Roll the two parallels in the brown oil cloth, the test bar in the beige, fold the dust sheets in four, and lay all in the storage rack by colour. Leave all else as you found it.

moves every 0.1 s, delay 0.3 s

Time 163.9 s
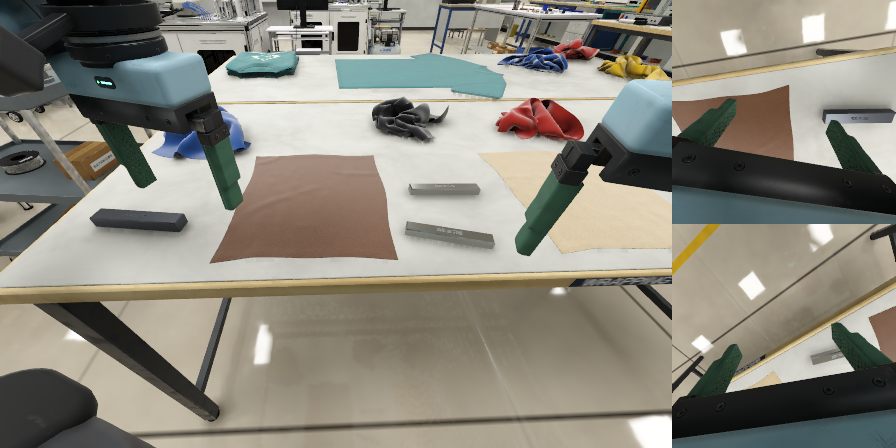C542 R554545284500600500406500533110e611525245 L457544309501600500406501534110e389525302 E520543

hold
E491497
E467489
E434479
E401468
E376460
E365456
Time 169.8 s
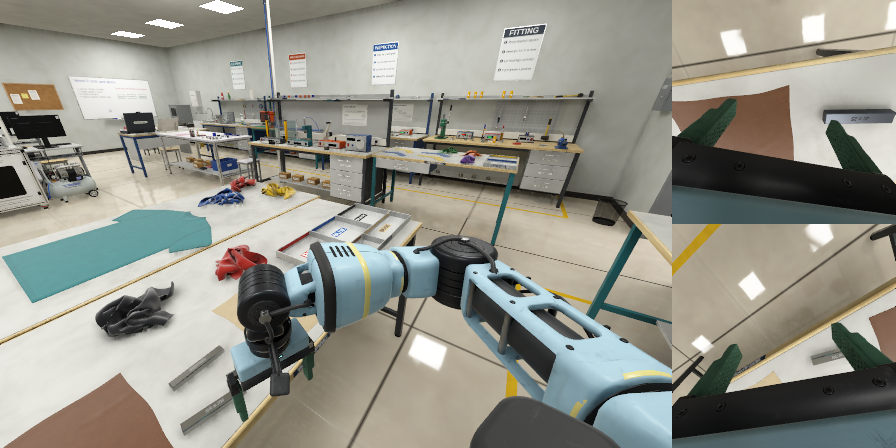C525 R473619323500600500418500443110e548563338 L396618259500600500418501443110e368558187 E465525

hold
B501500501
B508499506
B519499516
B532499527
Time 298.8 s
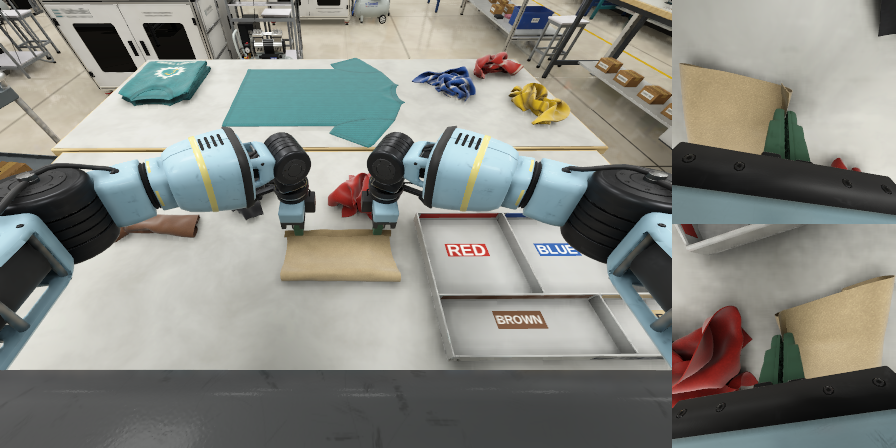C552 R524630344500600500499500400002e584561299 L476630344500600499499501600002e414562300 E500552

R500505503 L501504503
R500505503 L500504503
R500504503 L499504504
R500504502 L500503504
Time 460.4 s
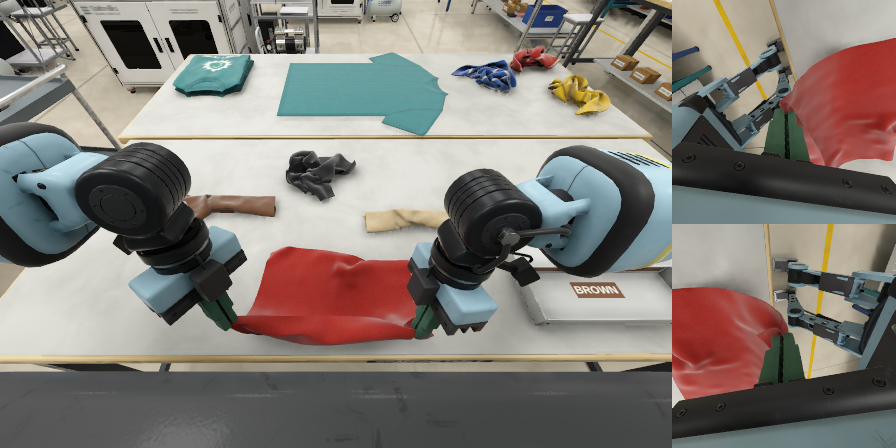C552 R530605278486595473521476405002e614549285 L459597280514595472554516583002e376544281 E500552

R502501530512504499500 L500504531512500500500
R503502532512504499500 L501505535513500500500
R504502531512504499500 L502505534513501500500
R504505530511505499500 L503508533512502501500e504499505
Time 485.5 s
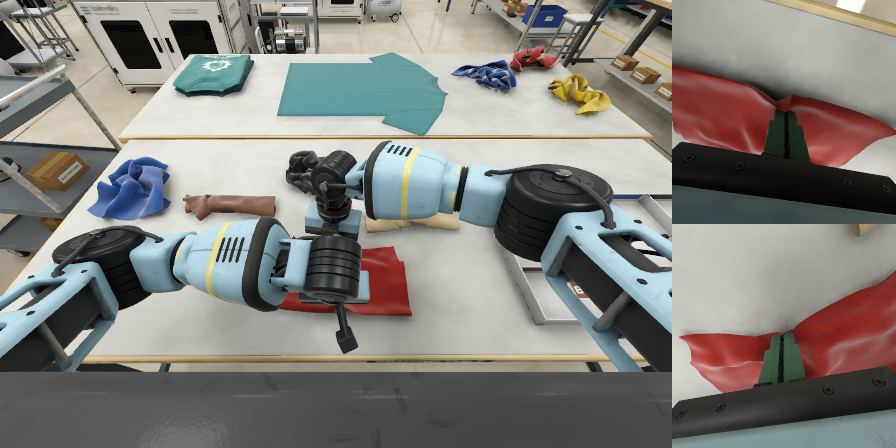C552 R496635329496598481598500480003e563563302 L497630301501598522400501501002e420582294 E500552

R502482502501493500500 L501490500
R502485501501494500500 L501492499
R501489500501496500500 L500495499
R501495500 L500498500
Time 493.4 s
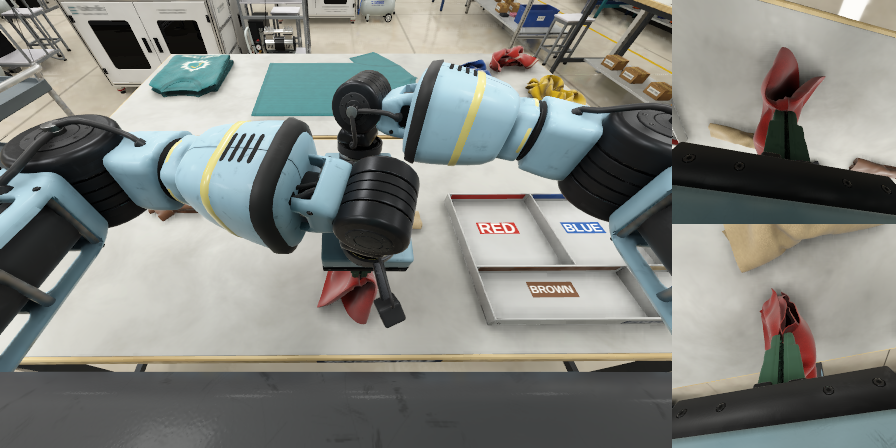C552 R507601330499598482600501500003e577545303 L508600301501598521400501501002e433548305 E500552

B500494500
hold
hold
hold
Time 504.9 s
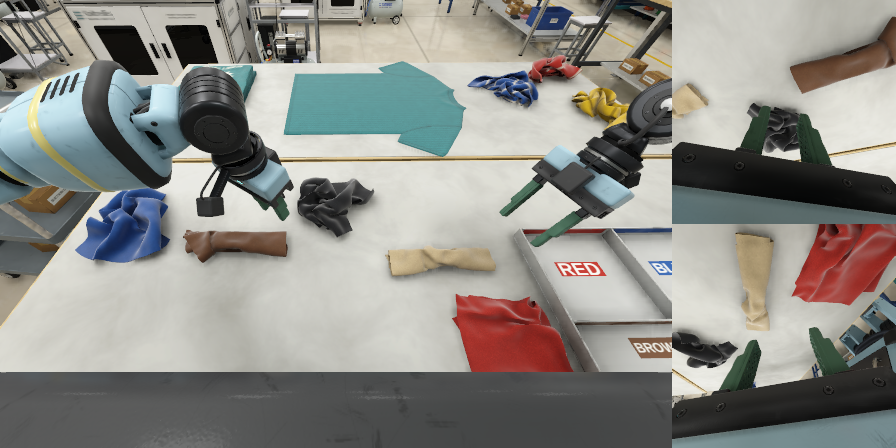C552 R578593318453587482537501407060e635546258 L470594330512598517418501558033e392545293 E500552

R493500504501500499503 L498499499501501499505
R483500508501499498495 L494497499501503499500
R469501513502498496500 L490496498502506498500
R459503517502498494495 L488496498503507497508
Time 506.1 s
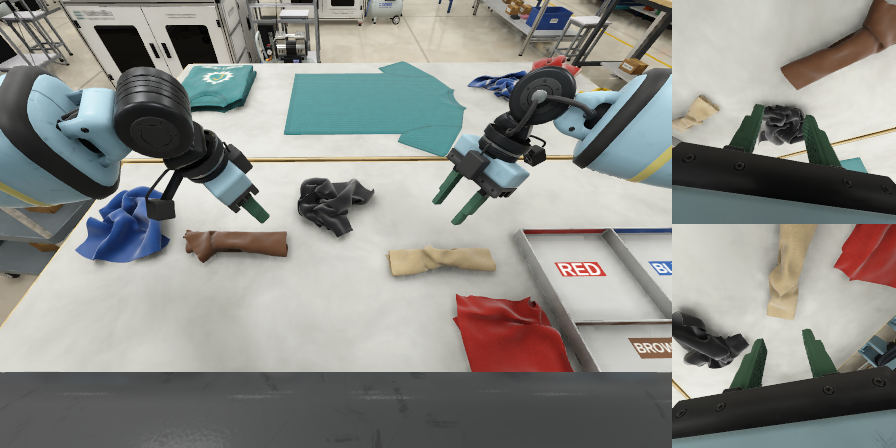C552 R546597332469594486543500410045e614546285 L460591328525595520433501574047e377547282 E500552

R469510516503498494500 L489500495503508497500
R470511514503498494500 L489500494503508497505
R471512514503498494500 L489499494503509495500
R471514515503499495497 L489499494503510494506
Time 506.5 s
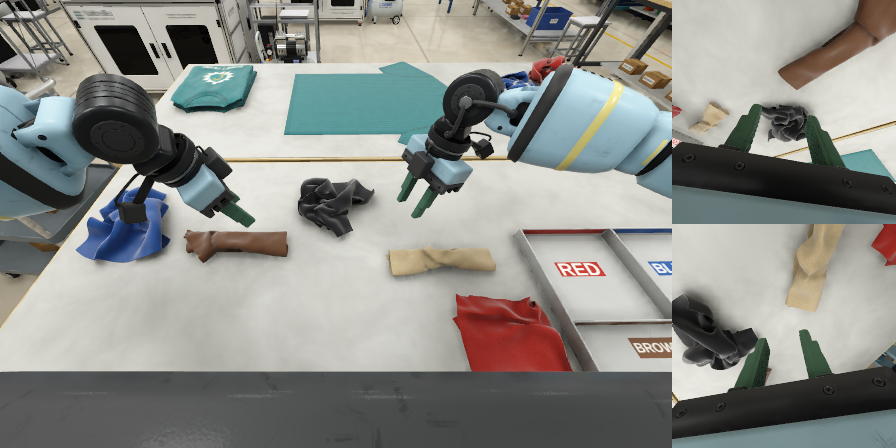C552 R531602339478597489546501411038e599546295 L455590326532592521443501582053e371548275 E500552

R471517514503499496507 L490500494503510492500
R472519513503499496500 L491501494503511491506
R474521512503499496500 L492502494503512491500
R476524511503499496500 L492504493504512490507
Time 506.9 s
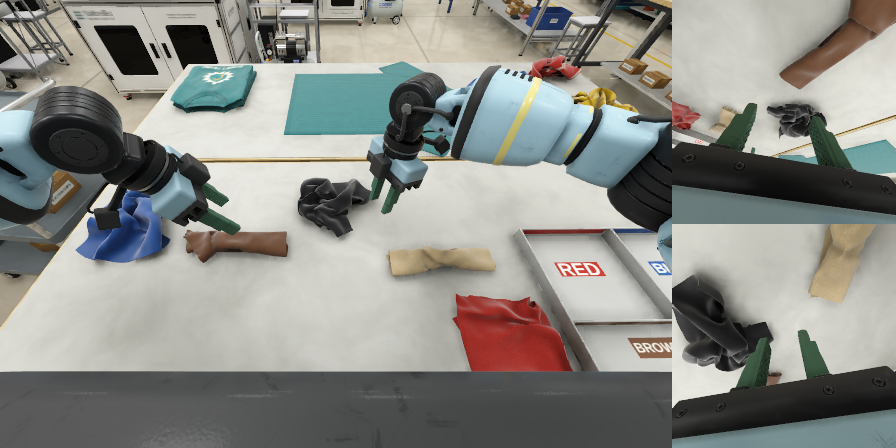C552 R519608345487599493548500412035e583547301 L450590323542588520455501589064e364549266 E500552

R479525510503499496500 L491506492504511490500
R480524508503499496503 L491505492503511491500
R485520507502499497500 L493503494503509493500
R490514505501499498495 L496503496502506495500
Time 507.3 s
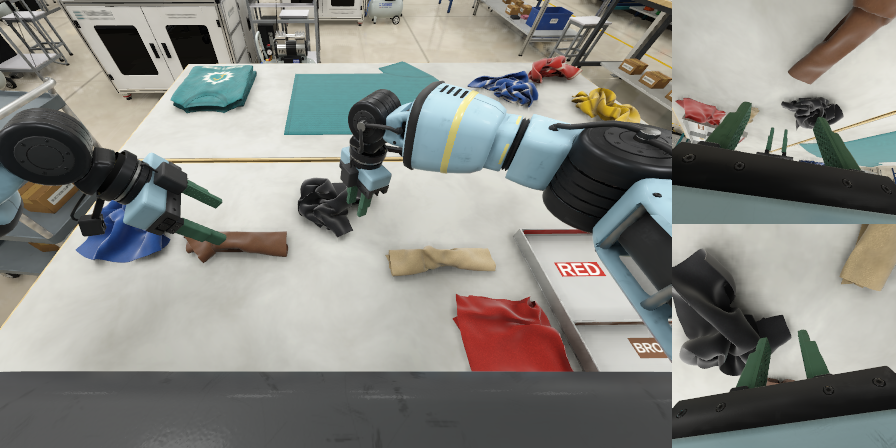C552 R508617350493600496549500413035e568552303 L447592320558580516471502596077e359551256 E500552

R496508503
L500501499500501500505
L500500500500500500500
hold
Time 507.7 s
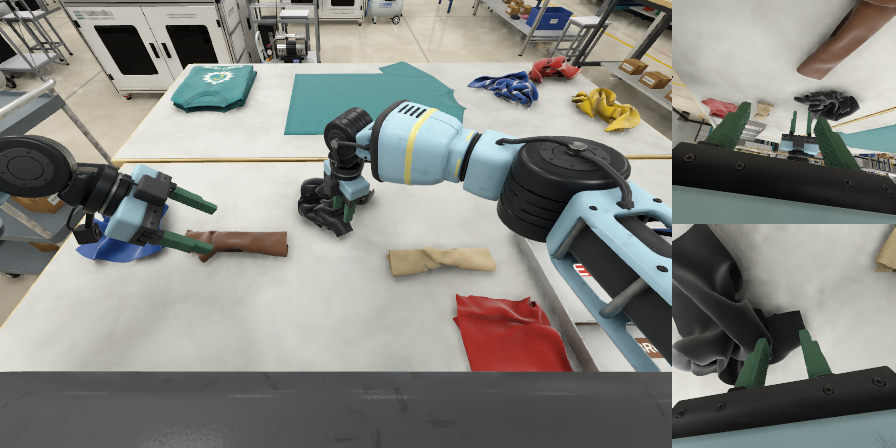C552 R502625353497600498551500414033e559555303 L444593318566574512483500598077e358552253 E500552

L500500500500500500497
hold
hold
hold
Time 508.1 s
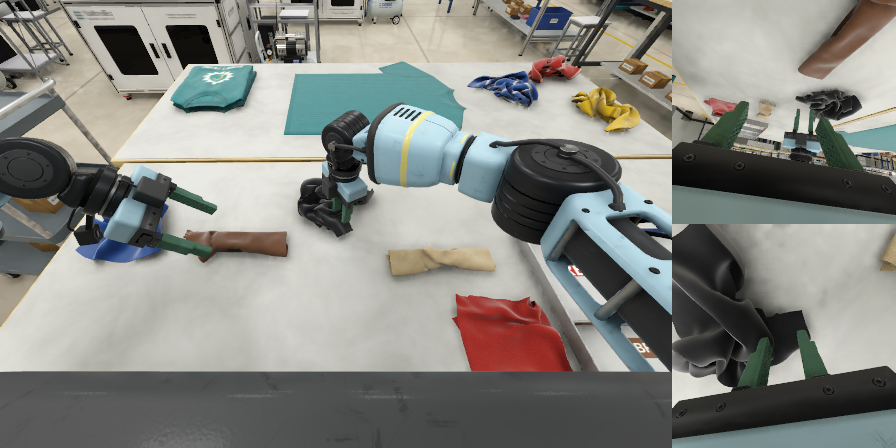C552 R502625353497600498551500414033e559555303 L444593318566574511483500598082e358552253 E500552

hold
hold
L501500499
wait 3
R501505497500498500503
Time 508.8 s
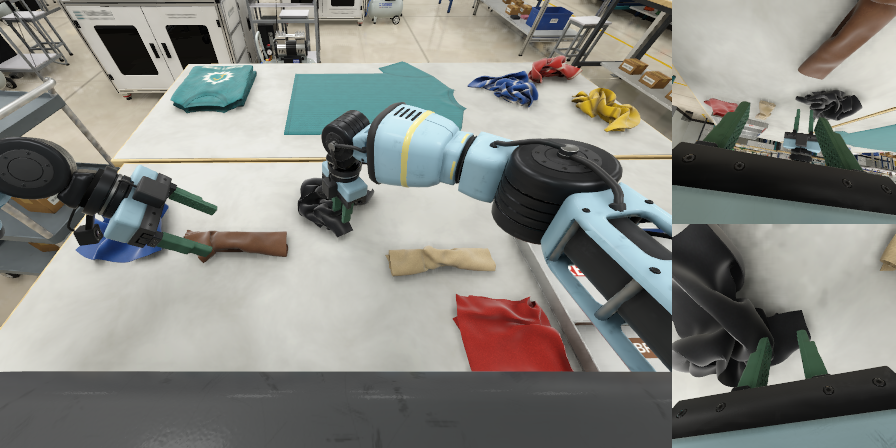C552 R502625353497600498551500414033e560555303 L444593318566574511483500599079e358552253 E500552

R503511494500496500496
R503516494500496500500
R502517496500496500500
R500515499500497500500
R499509501
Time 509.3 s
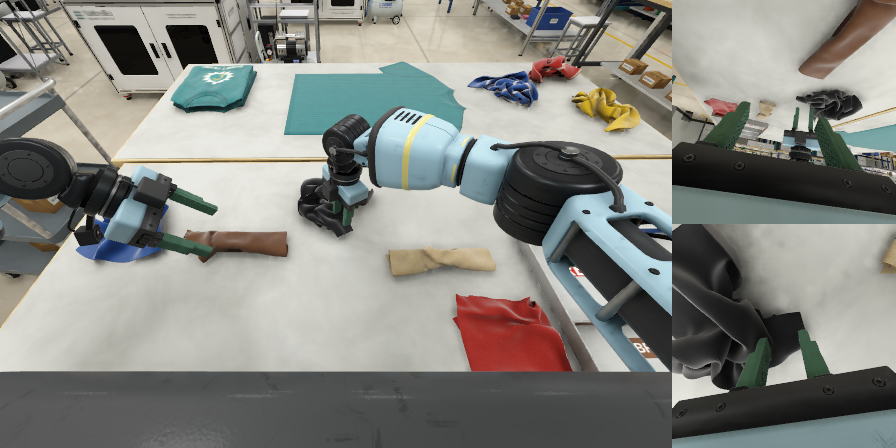C552 R503628352497600498554500416029e561557303 L444593318566574511483500599079e358552253 E500552

R499504501
hold
R500501500
hold
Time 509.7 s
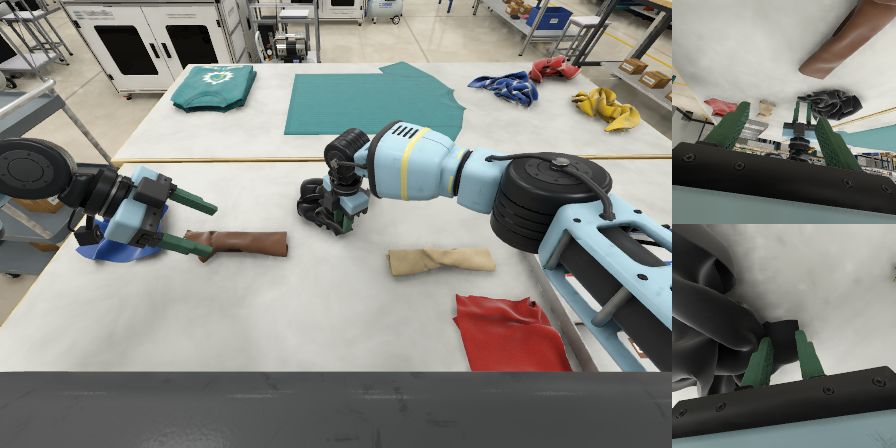C552 R503633351497600498556500417029e560560303 L444593318566574511483500599079e358552253 E500552

hold
R499501501
R499501502
R499502502
R499502501
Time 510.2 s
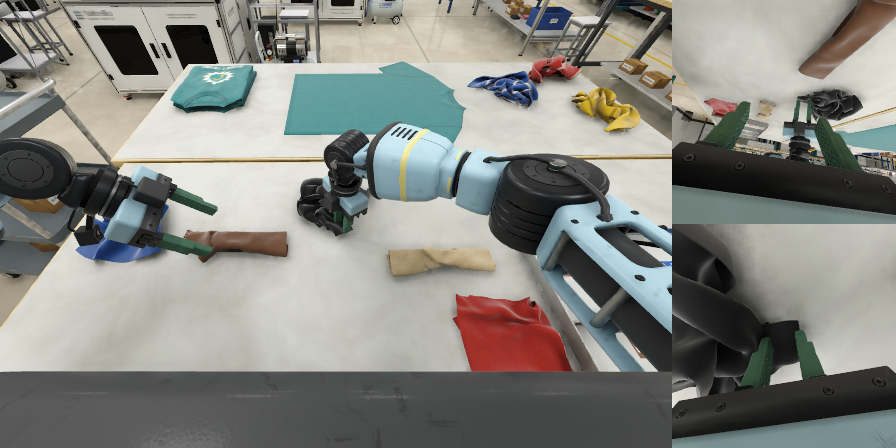C552 R503634352497600498556500417029e560560303 L444593318566574511483500599079e358552253 E500552

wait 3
R499502500
hold
hold
R500503500
hold
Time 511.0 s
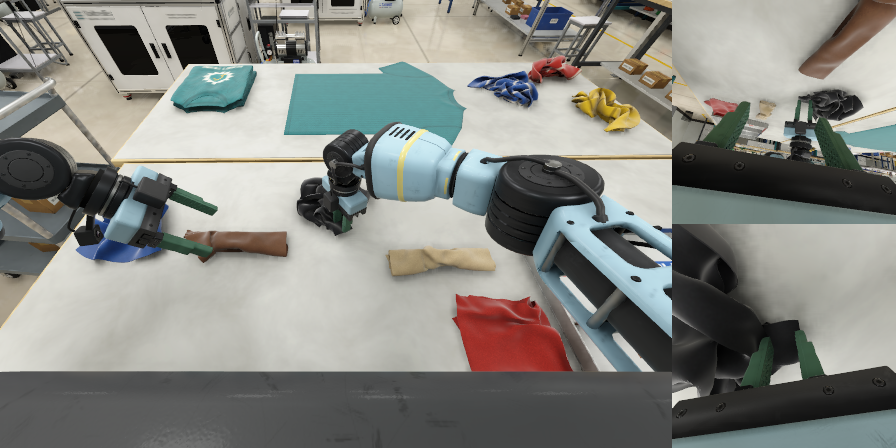C552 R502634352497600498556500417028e559560303 L444593318566574511483500599079e358552253 E500552

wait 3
R500503500500500500495
hold
hold
R500503499
R500503499499499499496
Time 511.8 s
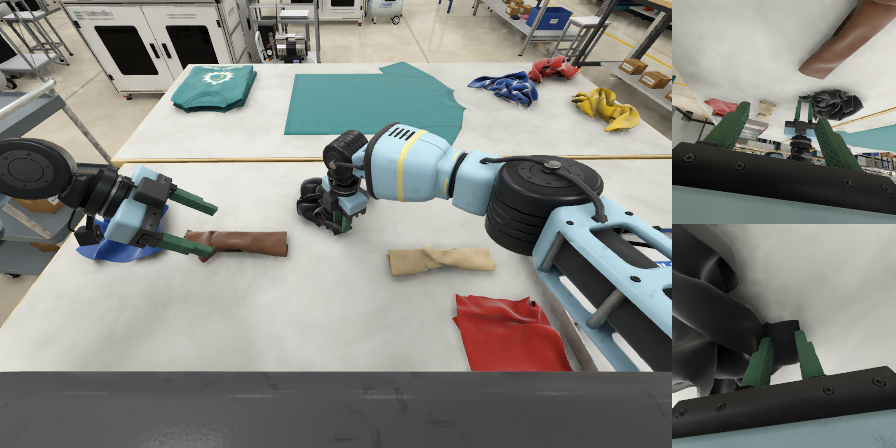C552 R502634352497600499556501417023e559560303 L444593318566574511483500599079e358552253 E500552

hold
hold
R501503499
R501503499500500500496
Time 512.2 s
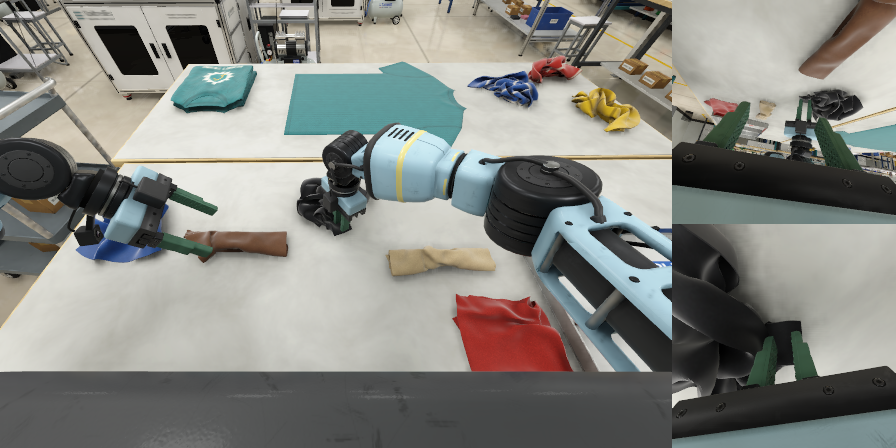C552 R502634352497600499557501418019e558560303 L444593318566574511483500599079e358552253 E500552

hold
R501503499
hold
R501504499499500500495
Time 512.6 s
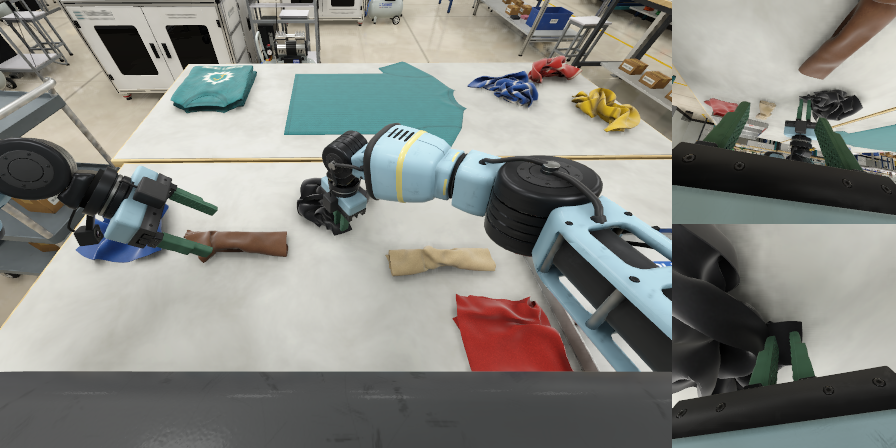C552 R502635352497600499557501418016e559560303 L444593318566574511483500599079e358552253 E500552

hold
R501503499
hold
R501503499499500499497
hold
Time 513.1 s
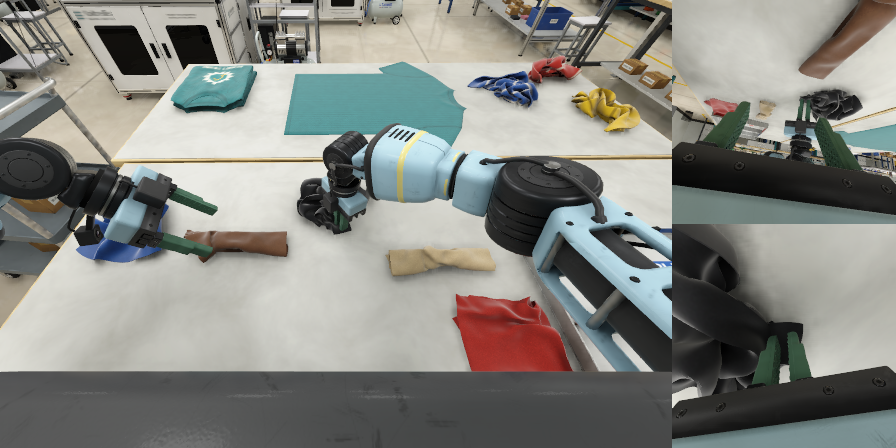C552 R502635352496600499557501418012e559560303 L444593318566574511483500599079e358552253 E500552

hold
R501504499
R501504499499500500497
R501503499
hold
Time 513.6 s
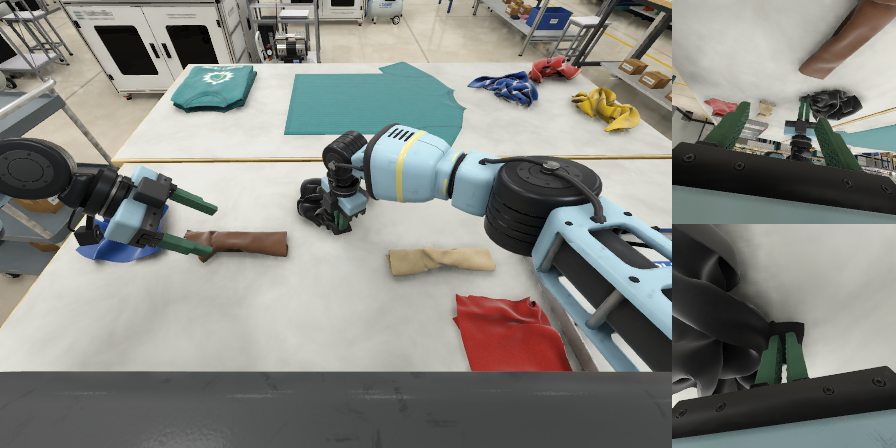C552 R502635352497600499557501418007e559560303 L444593318566574511483500599079e358552253 E500552

hold
R501504499
hold
R501503499
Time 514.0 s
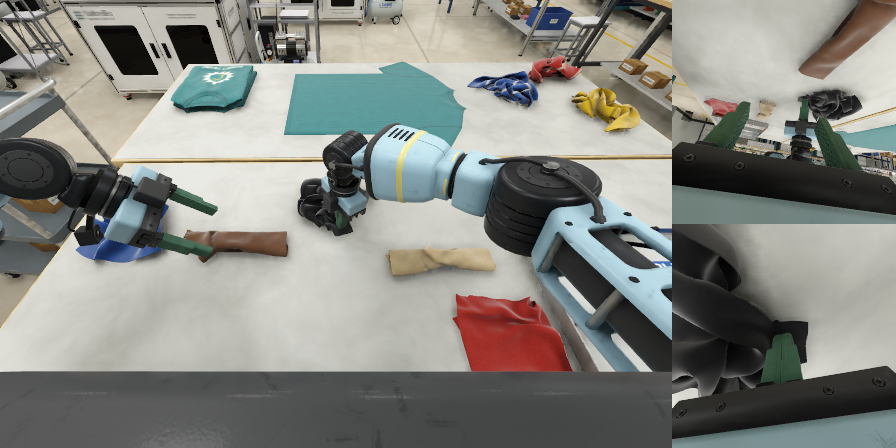C552 R502635352497600499557501418000e559560302 L444593318566574511483500599079e358552253 E500552

hold
hold
hold
R501504499
hold
R501503499
hold
hold
R501504499
hold
R501503499
hold
hold
R501504499
hold
R501503499
hold
hold
hold
R501504499
hold
hold
R501503499
hold
hold
R501504499
hold
R501503499
hold
hold
R501504499
hold
R501503499
hold
hold
R501504499
hold
R501503499
hold
hold
R501504499
hold
R501503499
hold
hold
R501504499
hold
R501503499
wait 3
R500500499
R501499499
R501498498
R501496498500500500514
R501496496501500500500
R502498495502501501522
R503500495503501502500
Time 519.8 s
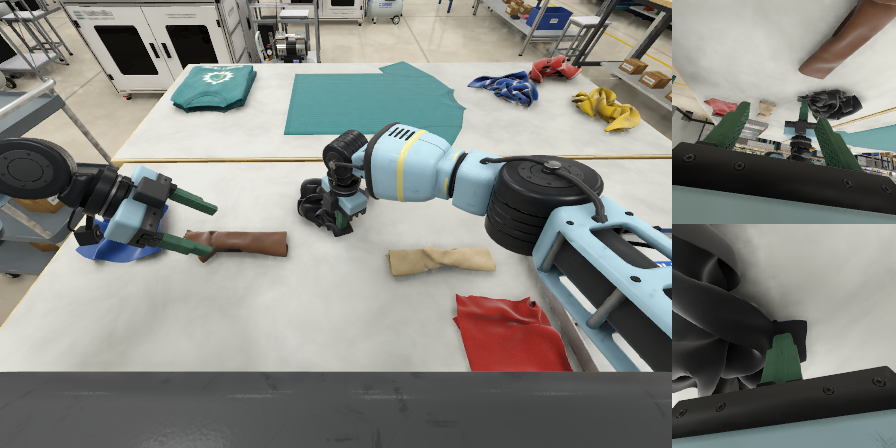C552 R502634352497600498557500418000e559560303 L444593318566574511483500599079e358552253 E500552

R503501496
R501503498501500501500
R499505500
R500504502
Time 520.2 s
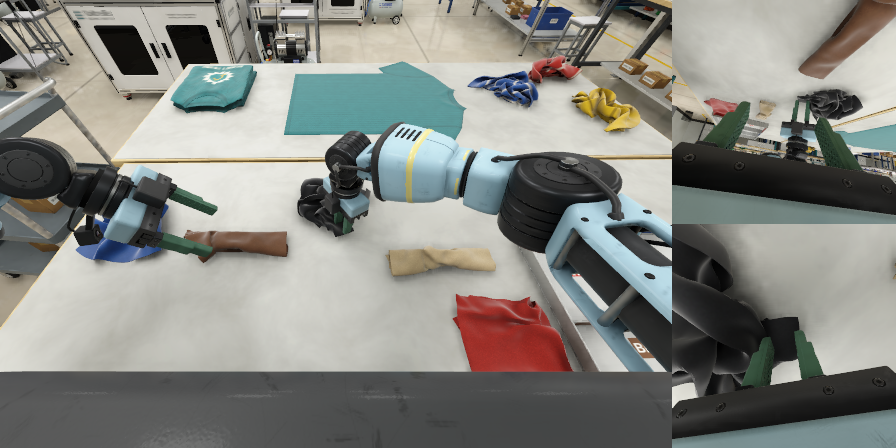C552 R503633350495600502556504417027e565559303 L444593318566574511483500599079e358552253 E500552

R500503503
hold
R499501500
hold
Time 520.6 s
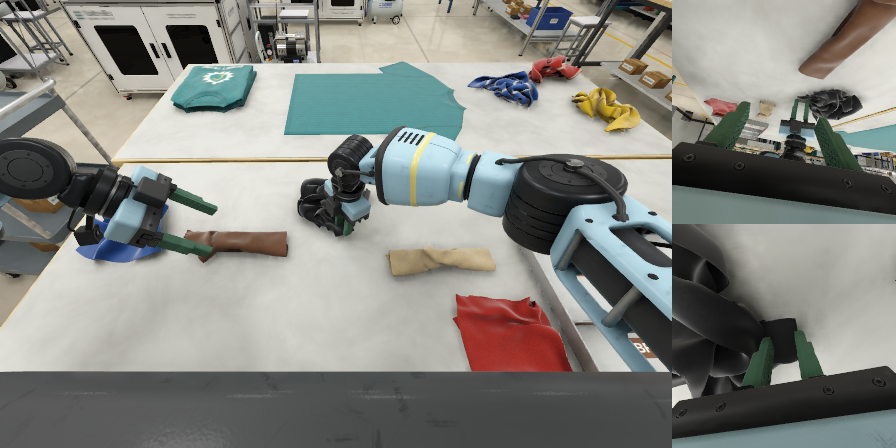C552 R503634350495600502556505417027e564560302 L444593318566574511483500599079e358552253 E500552

hold
R500502500
R500503500
R500503500
R500504500
hold
R500504500
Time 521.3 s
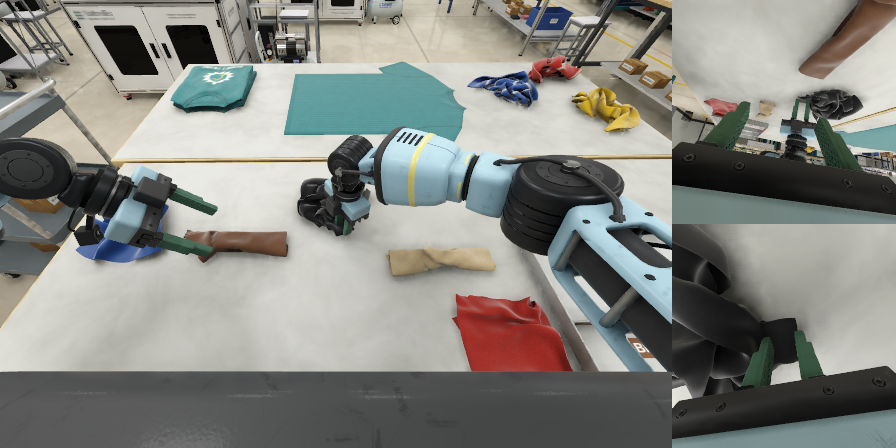C552 R503635351495600502556505417027e564560303 L444593318566574511483500599079e358552253 E500552

R500505500
hold
R500505500500500500496
hold
R500504501500500500494
R499504501500500501500
R500505500501500501497
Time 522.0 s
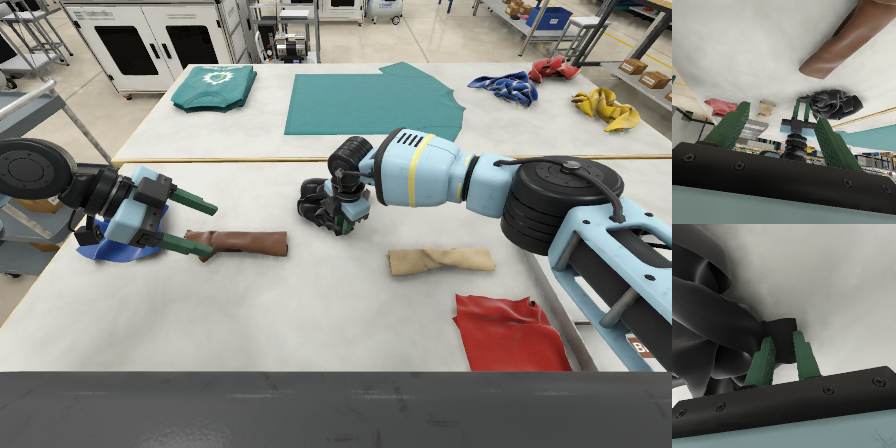C552 R503635351494600504556506417023e564560303 L444593318566574511483500599079e358552253 E500552

R500505500
R499504501500500500495
R499504501500500501500
R499505501501500501497
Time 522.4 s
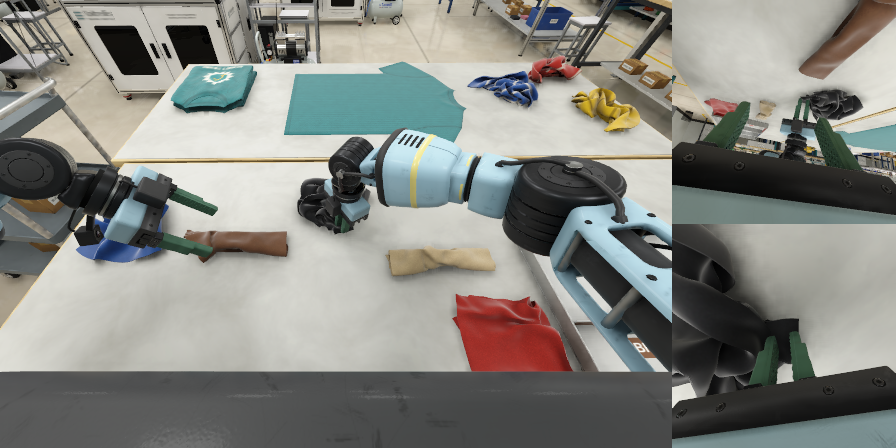C552 R502635351493600506556509418016e565560303 L444593318566574511483500599079e358552253 E500552

R500505501501500501500
R500505501501500501497
R499505502
R499505501501500500500
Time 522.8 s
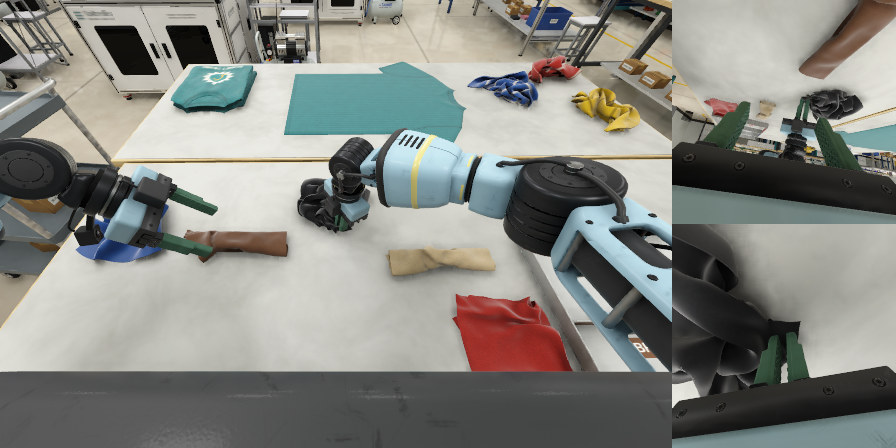C552 R502635352491599507556511418008e565560303 L444593318566574511483500599079e358552253 E500552

R499504501501500501500
hold
R500505501
hold
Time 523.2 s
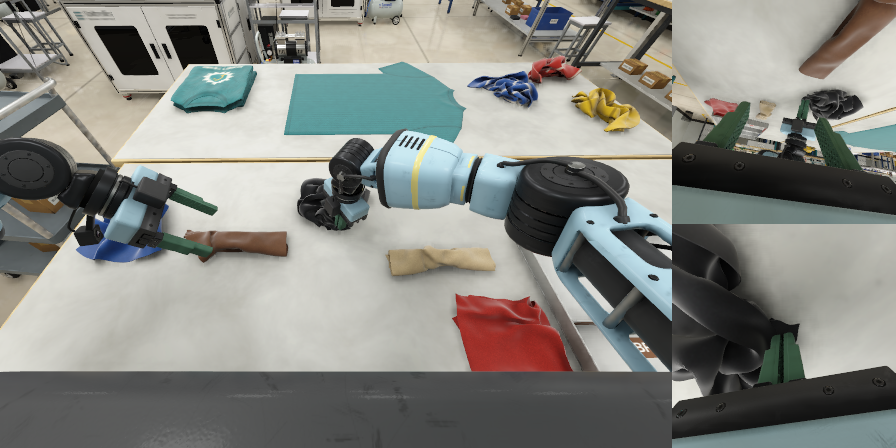C552 R501635353490599510556514418003e566560303 L444593318566574511483500599079e358552253 E500552

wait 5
R500500501
R501499500
R501494500
R501489499
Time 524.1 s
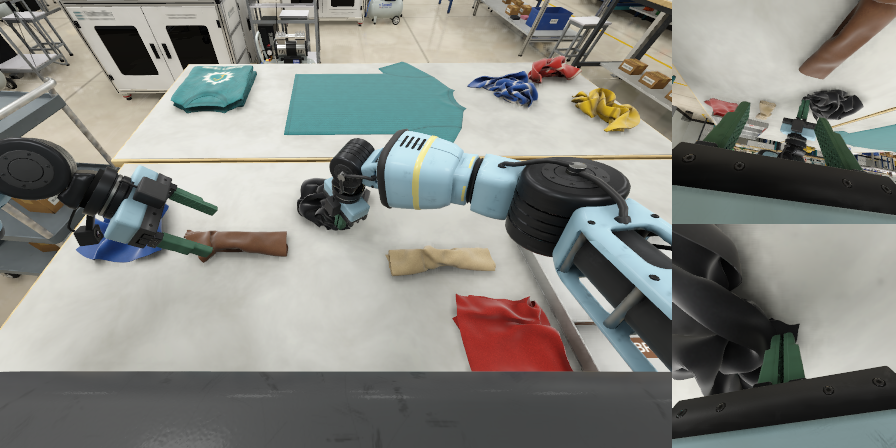C552 R501635353490599509556514418003e566560302 L444593318566574511483500599079e358552253 E500552

R500486499
R500486498
R500485499
R500486499
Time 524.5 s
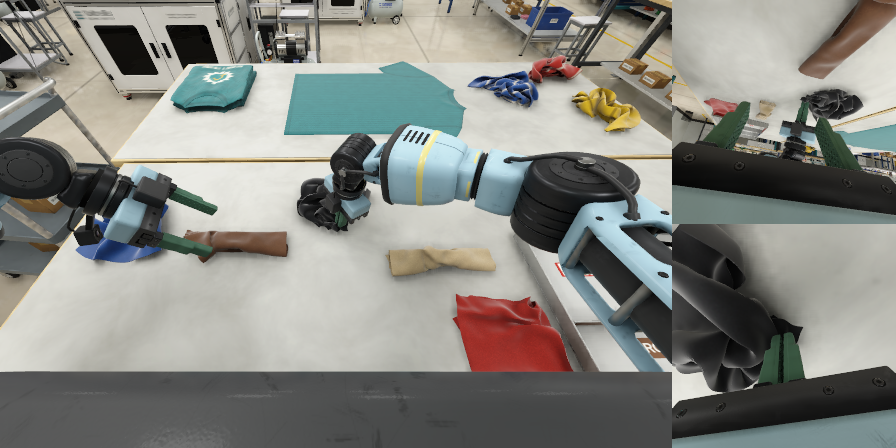C552 R501631352490599509556513418003e567558303 L444593318566574511483500599079e358552253 E500552

R500490499
R500493500
hold
hold
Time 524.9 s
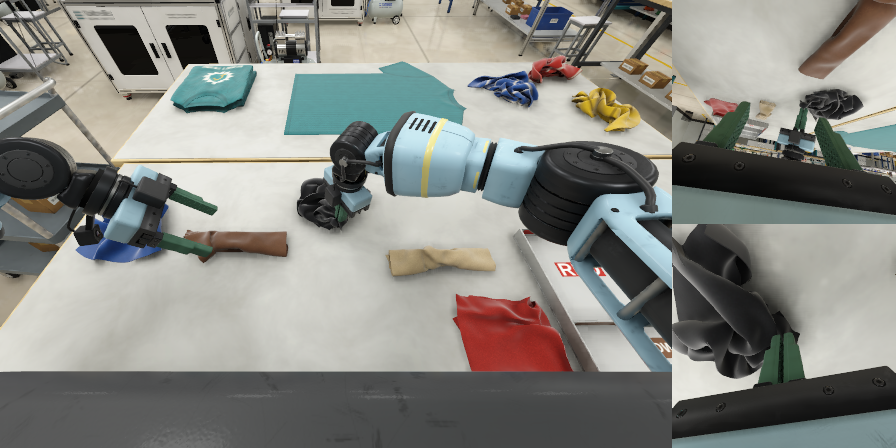C552 R501625352490599509555514418003e569555303 L444593318566574511483500599079e358552253 E500552

hold
hold
R500494500
R500486501501499500500
R499476502501499501500
